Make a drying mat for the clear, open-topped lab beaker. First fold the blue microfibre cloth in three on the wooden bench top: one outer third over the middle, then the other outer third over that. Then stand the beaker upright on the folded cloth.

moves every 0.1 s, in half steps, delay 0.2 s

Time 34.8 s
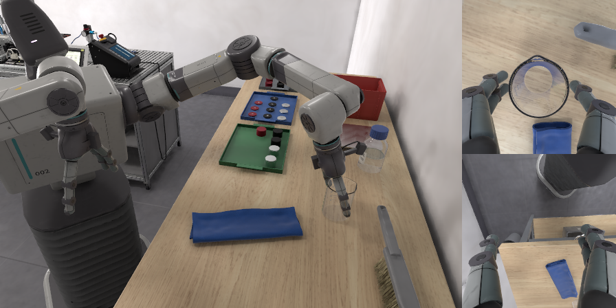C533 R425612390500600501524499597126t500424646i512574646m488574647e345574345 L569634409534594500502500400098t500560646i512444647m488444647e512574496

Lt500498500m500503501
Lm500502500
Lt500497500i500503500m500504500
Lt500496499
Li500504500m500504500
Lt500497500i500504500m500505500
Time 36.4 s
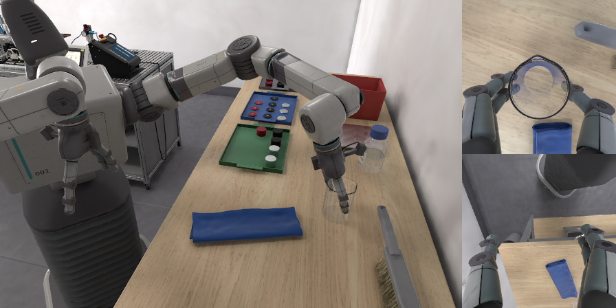C533 R425612390500600501524499597126t500424646i512574646m488574647e345574345 L569635409534594500502500400070t500546646i512457647m488460647e512574496

Lt500495500i500505500
Lt500501500i500505500m500499500
Lt500499500i500502500m500502500
Lt500495499i500504499m500505499
Lt500490499i500506499m500507499
Lt500490499m500507499
Lt500490499i500508499m500507500
Lt500490499
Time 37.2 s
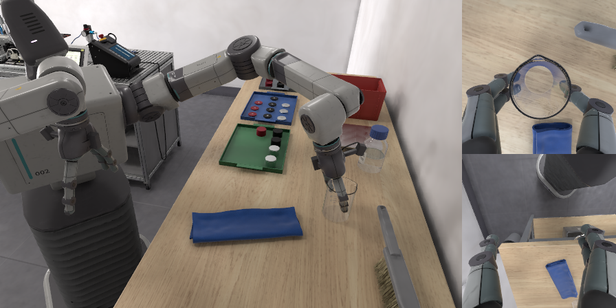C533 R425612390500600501524499597126t500424646i512574646m488574647e345574345 L569635409534594500502500400062t500542645i512462647m488462647e512574496

hold
Lm500507499
hold
L496492501
L492470503
L481446504
L458430500498502498500e493484505
L432428499e490482511
L410444496e491482507
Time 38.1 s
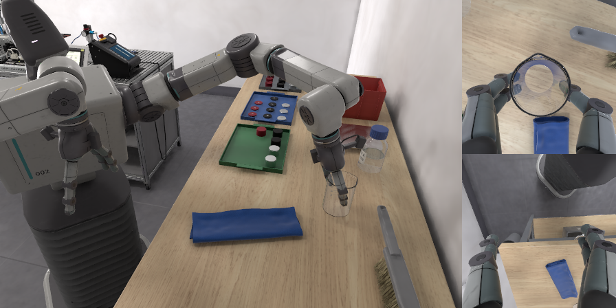C533 R425612390500600501524499597126t500424646i512574646m488574647e345574345 L567628409534594500502500400062t500541645i512462647m488463646e511572496

L394464492i500509499m500504500e490480503
L391478487e491480495
L388482481e490476485
L390486475e489474474
L391488471e487470464
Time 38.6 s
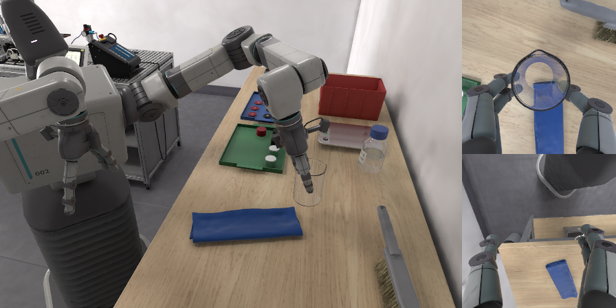C533 R425612390500600501524499597126t500424646i512574646m488574647e345575345 L543618406535594499501499400060t500541645i512461647m488465646e509568500

L393492471e485470460
L397498472e486470458
L412516478e491480460
L437534485
L464544495
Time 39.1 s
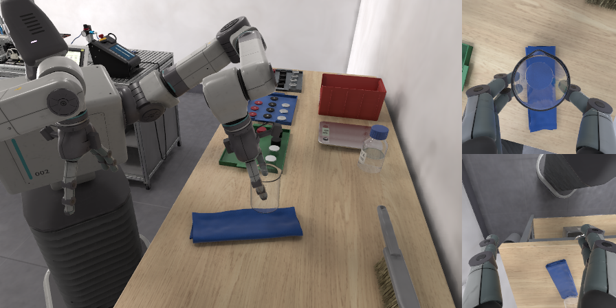C533 R425612390500600501524499597126t500424646i512574646m488574647e346575345 L518617399535594500501499400060t500541645i512462647m488465646e505560493

L484540498
L496522499
hold
hold
hold
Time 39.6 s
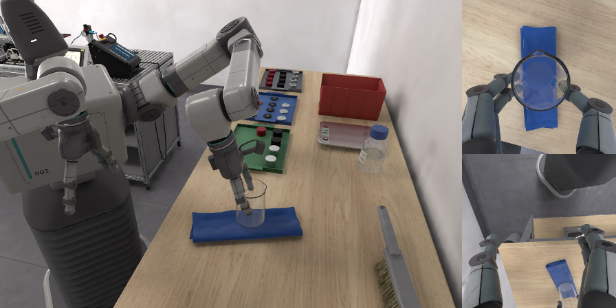C533 R425612390500600501524499597126t500424646i512574646m488574647e346574346 L510626397535594500501499400060t500541645i512461647m488465646e505560489

hold
L498502502
L498508500
L496510499
L496508499
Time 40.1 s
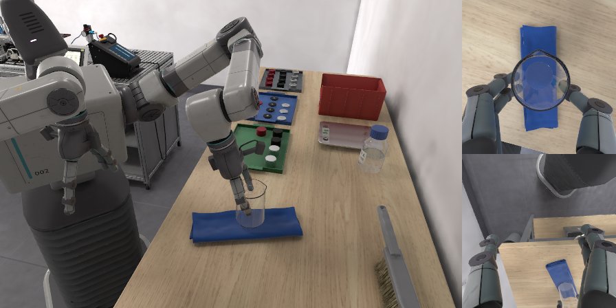C533 R425612390500600501524499597126t500424646i512574646m488574647e345574346 L510627397535594500501499400060t500541645i512461647m488465646e505560490

L496508501
L496508501
L496510499
L496510499
L498494502
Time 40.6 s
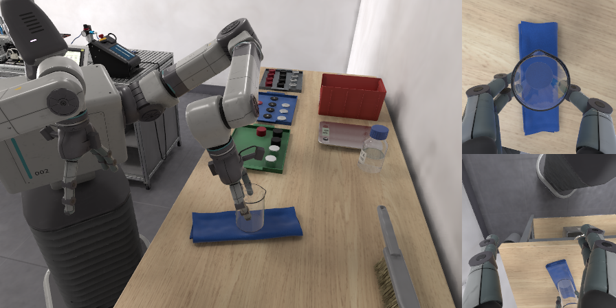C533 R425612390500600501524499597126t500424646i512574646m488574647e345574346 L510630397535594500501499400060t500541645i512461647m488465646e506561489

L498490502
hold
hold
hold
hold
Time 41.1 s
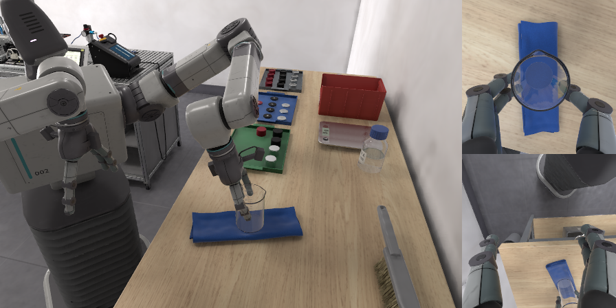C533 R425612390500600501524499597126t500424646i512574646m488574647e345574346 L510630397535594500501499400060t500541645i512461647m488465646e506561489

Lt500493499i500507499m500502499
Lt500498500i500503500m500501500
Lt500501500i500499500m500499500
Lt500501500i500499500m500499500
Lt500502500i500498500m500498500
Lt500502500i500498500m500497500
Lt500506500i500494500m500492500
Lt500511500i500489500m500486500
Lt500515500i500485500m500482500
